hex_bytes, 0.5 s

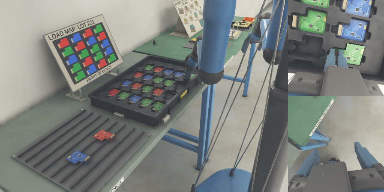R 620 615 1537, -8 90 43, 98 0 20, 94. L 209 675 1332, -30 93 21, 54 -1 84, 10. Base. Camera 729, -2 51 86, 100 4 0

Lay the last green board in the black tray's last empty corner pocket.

8008008008008008000007FB7FE8678276A4806BC8800800800
